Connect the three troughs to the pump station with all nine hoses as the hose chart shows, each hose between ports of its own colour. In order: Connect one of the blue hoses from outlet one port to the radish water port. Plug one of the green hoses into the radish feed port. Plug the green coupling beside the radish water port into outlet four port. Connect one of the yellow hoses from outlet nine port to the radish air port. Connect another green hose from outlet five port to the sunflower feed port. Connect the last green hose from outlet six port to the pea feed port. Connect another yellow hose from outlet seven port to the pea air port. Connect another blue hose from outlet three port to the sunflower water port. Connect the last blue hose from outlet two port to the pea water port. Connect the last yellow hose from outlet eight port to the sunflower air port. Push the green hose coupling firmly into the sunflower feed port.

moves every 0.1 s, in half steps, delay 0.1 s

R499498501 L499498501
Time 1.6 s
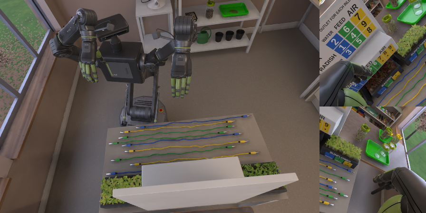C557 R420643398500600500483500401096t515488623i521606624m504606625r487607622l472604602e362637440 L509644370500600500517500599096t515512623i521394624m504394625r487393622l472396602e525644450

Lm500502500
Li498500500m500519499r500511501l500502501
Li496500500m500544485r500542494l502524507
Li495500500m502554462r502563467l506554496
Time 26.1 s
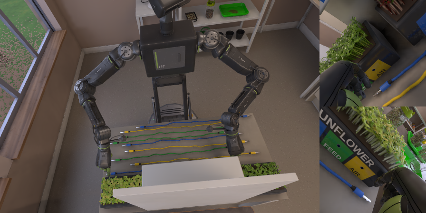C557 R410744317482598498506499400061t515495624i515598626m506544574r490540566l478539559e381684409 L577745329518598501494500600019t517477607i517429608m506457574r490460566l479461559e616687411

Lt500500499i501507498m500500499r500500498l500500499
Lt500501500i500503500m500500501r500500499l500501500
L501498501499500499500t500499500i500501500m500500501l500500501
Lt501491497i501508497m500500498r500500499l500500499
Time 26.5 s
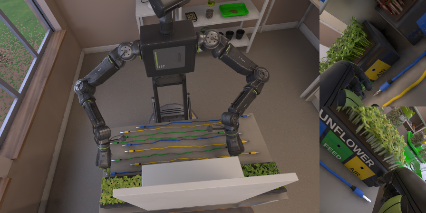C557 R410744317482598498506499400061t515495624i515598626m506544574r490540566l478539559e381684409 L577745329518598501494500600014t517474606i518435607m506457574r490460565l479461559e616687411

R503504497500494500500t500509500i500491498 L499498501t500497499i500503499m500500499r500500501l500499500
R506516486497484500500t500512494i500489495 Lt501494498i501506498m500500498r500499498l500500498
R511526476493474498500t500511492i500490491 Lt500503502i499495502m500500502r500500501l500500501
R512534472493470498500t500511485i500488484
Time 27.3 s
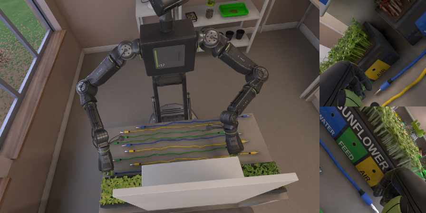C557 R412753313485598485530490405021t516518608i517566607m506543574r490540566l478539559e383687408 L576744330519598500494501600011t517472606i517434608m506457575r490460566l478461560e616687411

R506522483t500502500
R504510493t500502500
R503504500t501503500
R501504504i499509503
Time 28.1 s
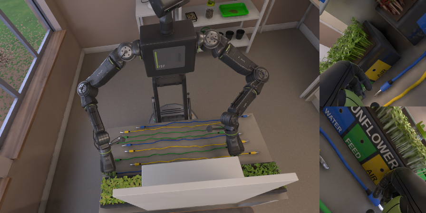C557 R412757312485598485532491406011t517528607i518564606m506543574r490540566l478539559e383688409 L577745329519598501494500600011t517472606i517434608m506457575r490460566l478461560e616687411

R503522511
hold
Ri499504505
hold
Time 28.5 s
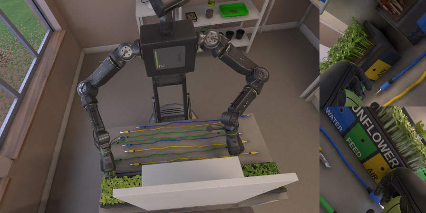C557 R412757313485598485531490406013t517528607i517568606m506543574r490540566l478539559e383689409 L577745329519598501494500600011t517472606i517434608m506457575r490460566l478461560e616687411

hold
R503510509t501505500i500498503
R503500509i500497502
R501498507i500496501
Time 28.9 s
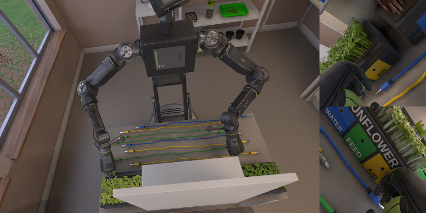C557 R412757313485598485531490406011t517529607i517567607m506543574r490540566l478539559e383688409 L577745329519598501494500600011t517472606i517434608m506457575r490460566l478461560e616687411

R501500504t500501500i501495500
Ri501495500
Rt499497500i500495501
Rt499496500i500496501
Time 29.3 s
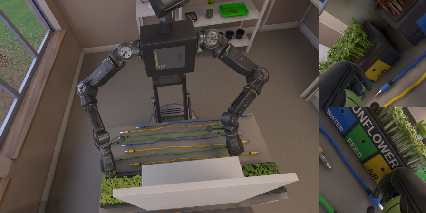C557 R413757314485598487532492406004t518533607i518561607m506543574r490540566l478539559e383688409 L577745329519598501494500600011t517472606i517434608m506457575r490460566l478461560e616687411

R500498503t500497500i500496501
R500490503500502500500i501494500
R501480501500504500500i501494500
R503476503501510504500t500504499i500497498
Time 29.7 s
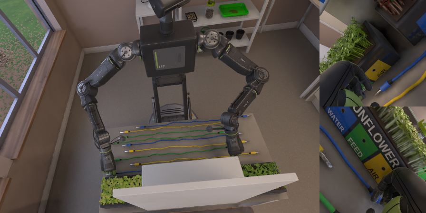C557 R412756314485598487531493405005t517529607i519555609m506543574r490540566l478539559e382688410 L576745329519598501494500600011t517472606i517434608m506457575r490460566l478461560e616687411

R504474502501516507500t501513495i502491493m500500498r500501498l501500498
R504480502501518507500t500505500i500499500m500500501r500501500l501500500
R504486502503516506500t500503501m500500501r500500501
R503492503501510504500t499502502l500500501
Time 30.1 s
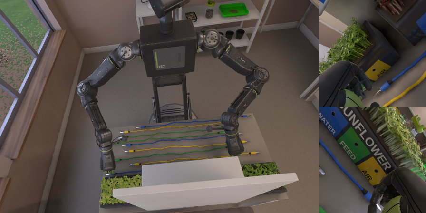C557 R413752314480597490522495403000t518537605i520549605m506543573r490541565l479539558e383688409 L576745329519598501494500600011t517472606i517434608m506457575r490460566l478461560e616687411

Rt500504500
Rt500505500
Rt500505500
Rt501509495i502491494m500500498r500500498l500500499
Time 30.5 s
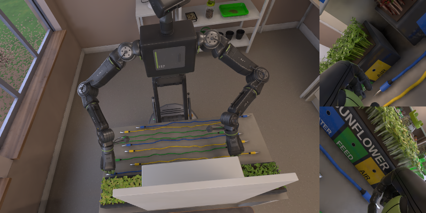C557 R413751314478597492517496402000t517539607i519552608m506543574r490540566l479539559e384689408 L576745329519598501494500600011t517472606i517434608m506457575r490460566l478461560e616687411

Rt503517488i504483487m500500497r500500497l500500497
Rt504523481i505478481m500500497r500500497l501500497
Ri505479482m500500497r500500497
Rm500500497r500500497l501501498
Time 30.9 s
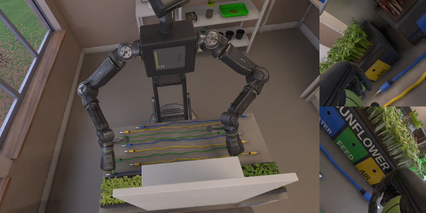C557 R413751314478597492518496402000t517542606i519551607m506543571r490540563l479539557e384689408 L576745329519598501494500600011t517472606i517434608m506457575r490460566l478461560e616687411

Rt504522482m500500497r500500497l500500498
Rt504521483i505480483m500500497r500500497l500500498
Rm500500497r500500497l500500498
Rm500500497l500501498
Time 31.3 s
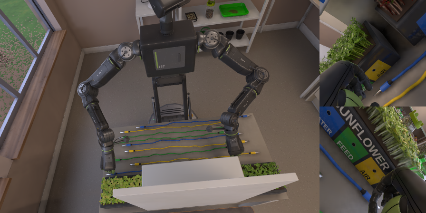C557 R413751314478597492518496402000t517542606i519551607m506543567r491540560l479540554e384689408 L576745329519598501494500600011t517472606i517434608m506457575r490460566l478461560e616687411

Rm500500497r500501498l500501498
Rm500501498
Rr499501499l500501499
R500492506501502499500t504520485i505481485
R495478513504508496500t502510493i502492492m500500502r500500502l500500501
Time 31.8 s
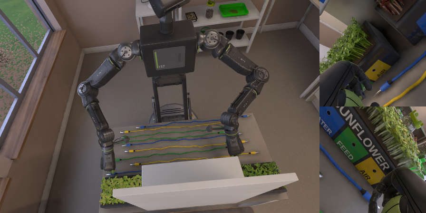C557 R413751314478597492518496402000t517542606i519551607m506544564r490541557l479541552e384689408 L576745329519598501494500600011t517472606i517434608m506457575r490460566l478461560e616687411

R493466515503512494500t500495498i499507498m500499504r500499504l500499504
R491464517503514494500t500487500i498515500m500499509r500499508l501498507
R493470515504510496500t500486502
R497482508503506497500t500491502r500501503l500499504
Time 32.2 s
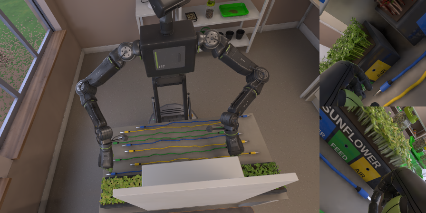C557 R412746317481598496510498401000t517537605i519558606m507543569r490540562l479540556e381686410 L576745329519598501494500600011t517472606i517434608m506457575r490460566l478461560e616687411

R500494503m500500502r500500502
Rr500500501l500500501
hold
hold
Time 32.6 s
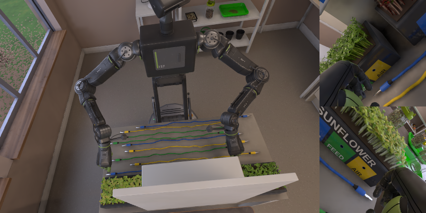C557 R411744318482598498507499400011t517528607i517566607m507543574r490540566l478539560e381685410 L576745329519598501494500600011t517472606i517434608m506457575r490460566l478461560e616687411

R506508489497488500500
R509518475494476500500
R512526469493470498500
R511530468493468498500
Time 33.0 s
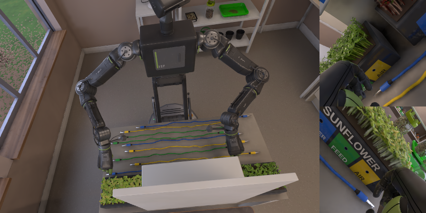C557 R412747314483598493519496402011t517528607i517566607m507543574r490540566l479539560e382686409 L576745329519598501494500600011t517472606i517434608m506457575r490460566l478461560e616687411

R509532475493476498500
R508532476496486498500i499505501
R506532480500494500500i499508502
R505524485i499510502
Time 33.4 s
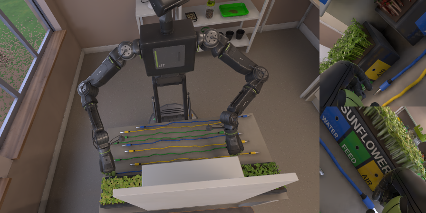C557 R413753311485598485534490407008t517528607i518559606m507543574r490540566l479539560e384688408 L576744330519598500494501600011t517472606i517434608m506457575r490460566l478461560e616687411

R503516492i498512502
R503508497i498513502
R503504500i498512502
R503502503i499510501
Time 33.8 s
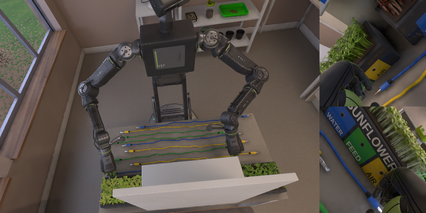C557 R413756312486598483535489407011t517528607i517565608m507543574r490540566l479539560e384689409 L576745329519598501494501600011t517472606i517434608m506457575r490460566l478461560e616687411

R504500504i499509500
R504498507i499506500
R504502507
R503508506i500502500
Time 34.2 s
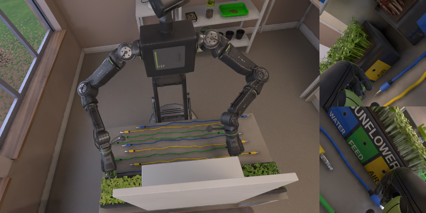C557 R414757313485598485534491407014t517528607i517571608m507543574r490540566l479539560e383689410 L577745329519598501494500600011t517472606i517434608m506457575r490460566l478461560e616687411

Ri500500501
Ri500499501
R498504504i500498501
Ri500498501
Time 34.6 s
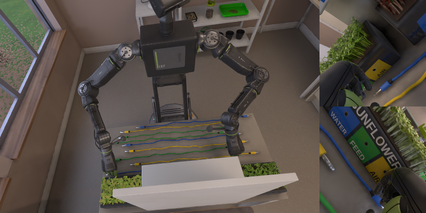C557 R414757313485598485534491406014t517528607i517570607m507543574r490540566l479539560e383690410 L577745329519598501494500600011t517472606i517434608m506457575r490460566l478461560e616687411

Ri500498501
Ri500498502
hold
Ri500499502
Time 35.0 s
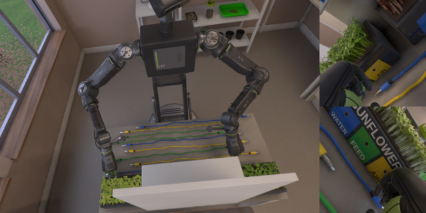C557 R414757313485598485534491406012t517528607i517567608m507543574r490540566l479539560e383690410 L577745329519598501494500600011t517472606i517434608m506457575r490460566l478461560e616687411

Rt500503500i500496501
R496502504t500504499i500495500
R496498504i500495500
Rt500503500i500495500
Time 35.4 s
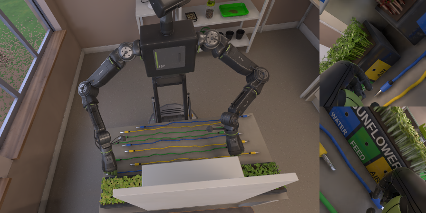C557 R414757314485598486534492406006t517531606i518562608m507543574r490540566l479539560e383689410 L577745329519598501494500600011t517472606i517434608m506457575r490460566l478461560e616687411

Ri500495500
Rt500502500i500496500
Rt500503500i500495500
Rt500503500i500495500
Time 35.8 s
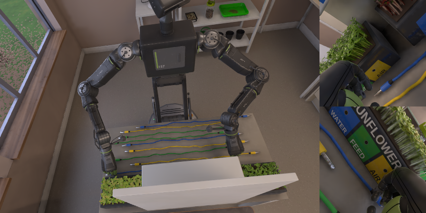C557 R413757314485598486534492406001t517534606i519556608m507543574r490540566l479539560e383689410 L576745329519598501494500600011t517472606i517434608m506457575r490460566l478461560e616687411

Rt500503500i500495500
R501490501t500503500i500497500
R501480501500502500500t500503500
R503474503501510504500t500504500
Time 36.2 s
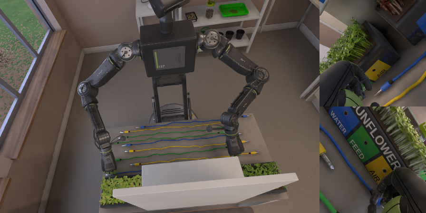C557 R414756314485598487534492406000t517538607i519551608m507543574r490540566l479539560e383689410 L576745329519598501494500600011t517472606i517434608m506457575r490460566l478461560e616687411

R506474503503516506500t500505500
R506480503503518506500t500502499i500498499
R503486500501518507500t501509494i502491494m500500498r500500498l500500498e507502487
R503492500t503517488i504483487m500500497r500500497l501500497
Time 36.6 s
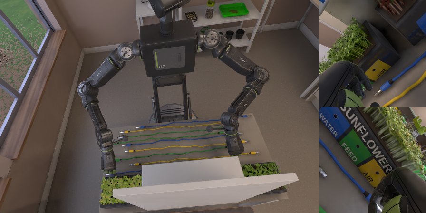C557 R414752314480597490523495403000t517540607i519552608m507543574r490540566l479539560e383689409 L576745329519598501494500600011t517472606i517434608m506457575r490460566l478461560e616687411

R503494500500504503500t504523482i505479481m500500497r500500497
Ri505479482m500500497r500500497l501501497
Rm500500497r500500497
R500496503l500500498
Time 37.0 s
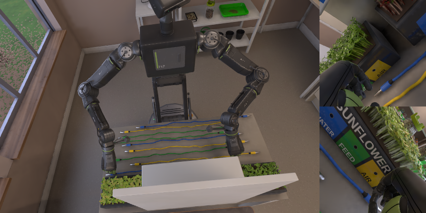C557 R414751314477597491519496402000t517541606i520550607m507543570r490540562l479540556e384689408 L576745329519598501494500600011t517472606i517434608m506457575r490460566l478461560e616687411

R496484510503504497500t503516488i503486488m499500500r500500499l501500500
R492470518504510493500t501502497i500501497m500500502r500500502l500500502
R491462520504512493500t500489500i498514500m500501504r500500504l500499503
R491466517503512494500t500486501i498515501m500501504r500500504
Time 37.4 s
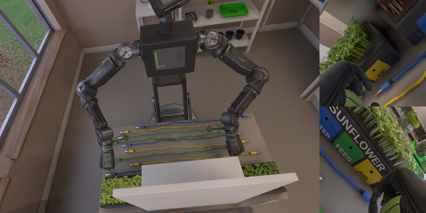C557 R413747316480598494515497401000t517541605i519552606m506543570r490540562l479540556e382687409 L576745329519598501494500600011t517472606i517434608m506457575r490460566l478461560e616687411

R496478510502508496500t500488502m500500502l500500502
Rm500500502r500500502l500500502
Rt500499500
hold
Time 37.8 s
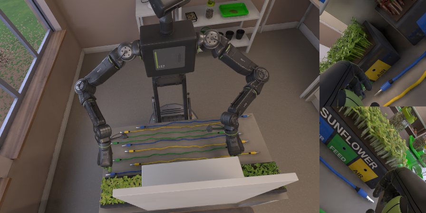C557 R412744318482598496510498401012t517528607i518566608m507544573r490540566l479539559e381685410 L576745329519598501494500600011t517472606i517434608m506457575r490460566l478461560e616687411

hold
R502508490497494500500
R503520475494488500500
R507528466494484500500
R508530465493484498500
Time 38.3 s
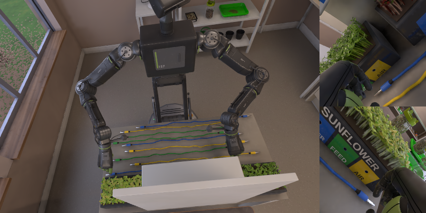C557 R413746315483598494515496401012t517528606i518566608m506544574r490540566l479539559e382687409 L576745329519598501494500600011t517472606i517434608m506457575r490460566l478461560e616687411

R505534473493488498500
R503536475i499507501
R503532477503498500500i499510502
R503526480i498512502
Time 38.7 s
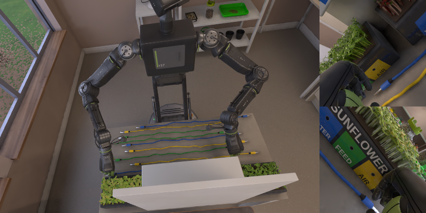C557 R413753312484598486523490403008t517528606i519558606m507544574r490540566l479539559e385690408 L576744330519598500494501600011t517472606i517434608m506457575r490460566l478461560e616687411

R502516487i498514502
R502508493i498515502
R501504499i498515502
R501502501i498514501
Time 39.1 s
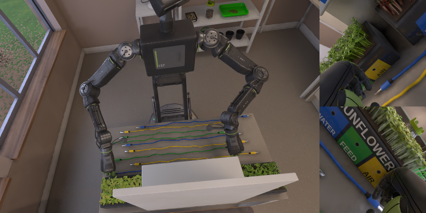C557 R413756312485598484525488404010t517528606i518562607m507544574r490540566l479539559e385691409 L576745330519598501494501600011t517472606i517434608m506457575r490460566l478461560e616687411

R503500503
R504498504 L503500500
R504502504
R506506503i500503500
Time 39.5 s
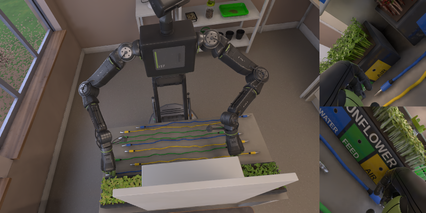C557 R413757314485598486524490403014t517528606i517571608m507544574r490540566l479539559e384691410 L577745329519598501494500600011t517472606i517434608m506457575r490460566l478461560e616687411

R504508502i500502501
Ri500500502
R503506503i500499502
Ri500499502
